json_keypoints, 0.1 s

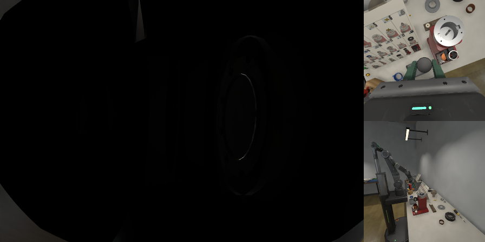R 288 -107 317, 37 -11 -92, -29 -96 -1, 40. Base. Camera -91 -7 816, 69 -6 -72, -8 -100 0
{"arm": {"points": [243.6, -94.9, 427.7, 296.6, -79.0, 317.1, 279.2, -136.0, 316.7]}, "base": [0.0, 0.0, 0.000]}

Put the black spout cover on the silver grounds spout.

{"arm": {"points": [230.9, -134.2, 422.1, 280.9, -117.0, 310.9, 269.5, -170.6, 311.0]}, "base": [-0.1, -0.1, 0.000]}
